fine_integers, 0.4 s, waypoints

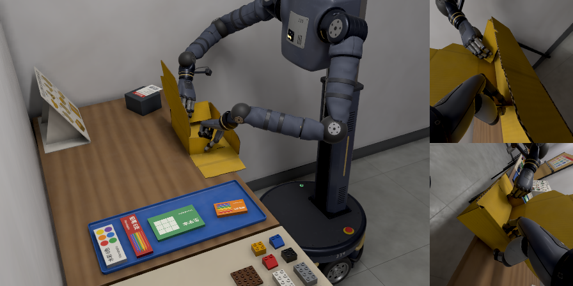R 527 -186 849, 37 -3 -93, 8 100 0, 48, tips 16 28 123, 21 90 125, 4 93 125, -13 87 122, -27 89 109. L 536 61 825, 51 -3 -86, -10 99 -9, 0, tips 8 -32 121, 19 -40 121, 6 -45 62, -11 -43 56, -22 -42 51. Base. Camera 1060 1441 1733, -32 -79 -52, -91 40 -5
52737,-18580,84870,1125,27569,-215,4835,1572,2814,12318,2082,9020,12520,423,9278,12543,-1265,8675,12171,-2742,8924,10919,53604,6117,82454,-1675,26060,-849,0,769,-3152,12143,1877,-3951,12119,645,-4539,6231,-1058,-4281,5610,-2228,-4151,5055,0,0,0

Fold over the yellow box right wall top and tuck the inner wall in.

52969,-18229,84386,1150,27538,-200,4448,1553,2781,12322,2082,8622,12538,423,9207,12543,-1267,8605,12170,-2755,9014,10901,53536,6129,81080,-1601,26242,-812,0,1926,-6208,10799,2448,-1265,10168,645,-4500,6265,-985,-4215,5574,-2193,-4151,5041,-1,-5,-2
